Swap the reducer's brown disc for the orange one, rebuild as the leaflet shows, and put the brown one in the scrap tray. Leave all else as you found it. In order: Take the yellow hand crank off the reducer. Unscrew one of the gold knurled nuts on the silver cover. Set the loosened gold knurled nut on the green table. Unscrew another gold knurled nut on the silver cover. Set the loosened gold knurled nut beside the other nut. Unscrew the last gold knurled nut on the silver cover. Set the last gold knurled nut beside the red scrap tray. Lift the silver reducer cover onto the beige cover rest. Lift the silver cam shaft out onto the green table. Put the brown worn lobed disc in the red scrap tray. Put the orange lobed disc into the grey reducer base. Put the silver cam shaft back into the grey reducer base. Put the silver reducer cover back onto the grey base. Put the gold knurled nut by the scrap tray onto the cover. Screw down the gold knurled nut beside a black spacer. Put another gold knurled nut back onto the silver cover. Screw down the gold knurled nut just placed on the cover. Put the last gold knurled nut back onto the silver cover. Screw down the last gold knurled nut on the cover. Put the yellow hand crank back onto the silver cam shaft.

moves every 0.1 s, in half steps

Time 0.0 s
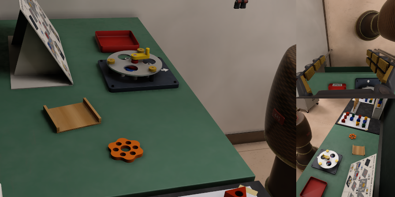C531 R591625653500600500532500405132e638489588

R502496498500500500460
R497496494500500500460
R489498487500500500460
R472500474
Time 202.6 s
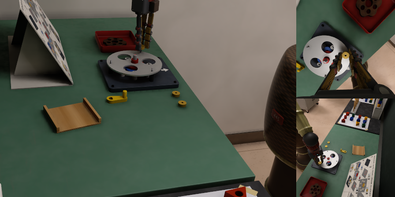C531 R508652597500600500552500585023e588517575

hold
hold
R502500500
R502504500
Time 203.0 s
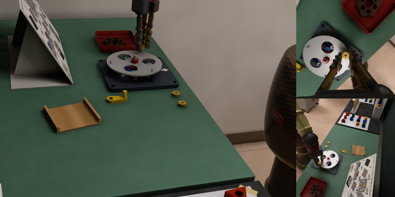C531 R508652598500600500552500585023e588517576

R504506498
R504506498
R502506498
R502504498
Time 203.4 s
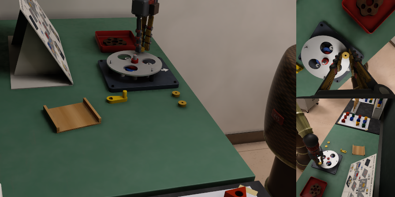C531 R508654598500600500552500585023e587518576

R502502498
hold
hold
R502498498500546500500
R502498498500590500500
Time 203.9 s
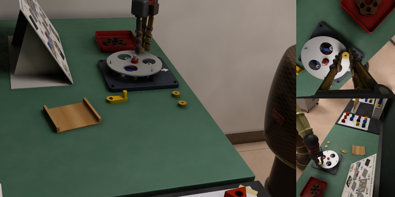C531 R508654598500600500561500579023e587518576

R502498498500612500500
R502498498500614500500
R502498500500614500500
R502498500500614500500
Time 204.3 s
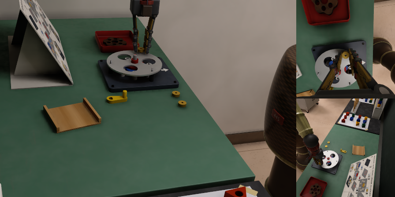C531 R508654598500600500600500510023e586518576

R502498500500614500500
R502498498500614500500
R502498498500614502500
R502498498500614500500
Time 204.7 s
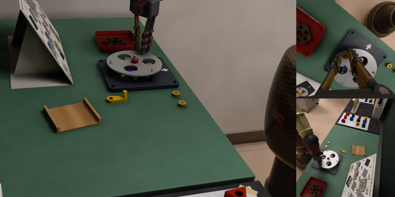C531 R508654598500600500575500434023e587518576

R502496498500614500500
R502496498500614500500
R504496498500614500500
R504496500500614500500
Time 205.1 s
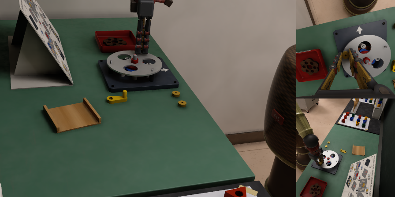C531 R508654598500600500503500400023e586518576

R504496498500614500500
R504496498500614500500
R502496498500614500500
R502496498500614500500
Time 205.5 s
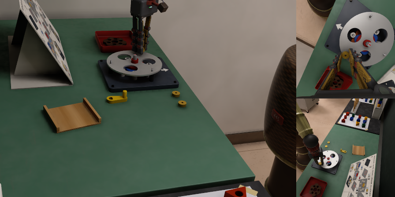C531 R508654598500600499428500430023e587518576

R502496498500614500500
R502496498500614500500
R502496498500614500500
R502496498500614500500
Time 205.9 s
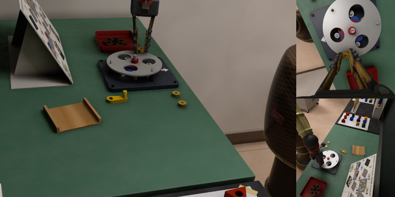C531 R508654598500600499400500505023e587518576

R502496498500614500500
R502496498500614500500
R502496498500614500500
R502496498500616500514
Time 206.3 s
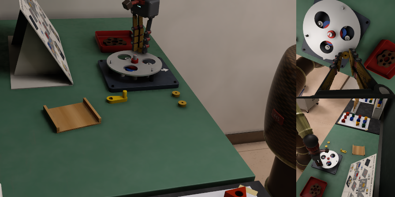C531 R508654598500600500436500576023e587518576

R502496498500616500511
R502496498500606500500
R502496498500568500500
R502496498500520500500
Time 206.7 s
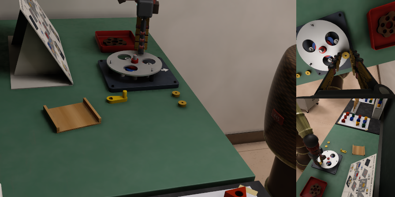C531 R508654598500600500500500600033e587518576

R502496498500458500500
R504496498500412500500
R504496498500390500500
R502496498500386500500
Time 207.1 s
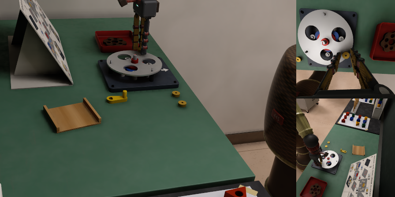C531 R508654597500600500453500588034e587518576

R502496500500386500500
R502496500500386500500
R504496500500386500500
R502496498500386500500
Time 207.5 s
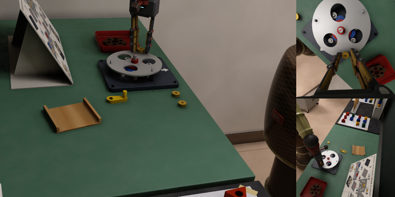C531 R508654598500600500403500525034e586518576

R502496498500386500500
R502496498500386500500
R504496498500386500500
R504496498500386500500
